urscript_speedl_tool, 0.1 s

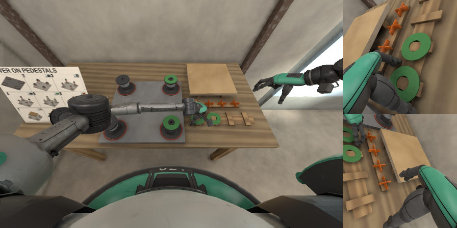R 465 422 367, 0 100 0, -71 0 71, 96, tips 15 -12 123, 24 106 124, 6 106 126, -10 40 66, -21 39 59. L 154 576 330, 0 100 0, -71 0 -70, 96, tips 15 12 123, 24 -104 125, 6 -106 125, -10 -40 66, -22 -40 59. Base. Head 0 55. Camera 577, 0 85 53, 100 0 0

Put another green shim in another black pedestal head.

speedl(in_tool([0.000, 0.000, 0.000, 0.00, 0.00, 0.00]), a=5) # right
rq_move(0) # right
set_thumb([0.000, 0.000, 0.000]) # right
set_index([0.000, 0.000, 0.000]) # right
set_middle([0.000, 0.000, 0.000]) # right
set_ring([0.000, 0.000, 0.000]) # right
set_little([0.000, 0.000, 0.000]) # right
speedl(in_tool([0.000, 0.000, 0.000, 0.00, 0.00, 0.00]), a=5) # left
rq_move(28) # left
set_thumb([0.000, -0.014, 0.002]) # left
set_index([0.000, 0.010, 0.002]) # left
set_middle([0.000, 0.015, 0.000]) # left
set_ring([0.000, 0.000, 0.000]) # left
set_little([0.000, 0.000, 0.000]) # left
set_base([0.000, 0.000, 0.00])
set_head([0.00, 0.00])
